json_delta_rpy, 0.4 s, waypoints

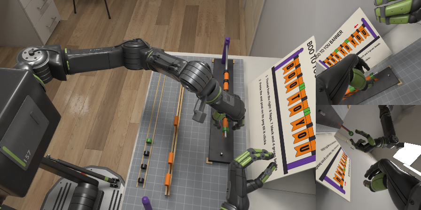R 734 7 238, 83 55 12, -56 79 27, 6, tips 15 36 124, 21 58 125, 4 58 125, -13 58 122, -28 60 109. L 647 150 149, 0 0 -100, -100 -1 0, 18, tips 15 -24 125, 15 -69 125, 6 -44 74, -10 -40 66, -21 -39 59. Base. Camera 561 -283 844, -16 57 -81, 98 17 -7

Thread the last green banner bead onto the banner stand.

{"right": {"position": {"x": -0.1, "y": -0.1, "z": 0.1}, "index": {"index_x": 0.0, "index_y": -0.6, "index_z": 0.5}, "middle": {"middle_x": 0.0, "middle_y": 0.1, "middle_z": 0.0}, "ring": {"ring_x": 0.0, "ring_y": -0.1, "ring_z": 0.0}, "little": {"little_x": 0.1, "little_y": 0.0, "little_z": 0.0}}, "left": {"position": {"x": -35.3, "y": -2.3, "z": 21.3}, "grip": 0.19, "thumb": {"thumb_x": -0.1, "thumb_y": 0.6, "thumb_z": 0.0}, "index": {"index_x": 0.0, "index_y": 0.1, "index_z": 0.0}, "middle": {"middle_x": 0.0, "middle_y": 0.0, "middle_z": 0.6}, "ring": {"ring_x": 0.0, "ring_y": 0.0, "ring_z": 0.1}, "little": {"little_x": 0.1, "little_y": 0.2, "little_z": -0.2}}}
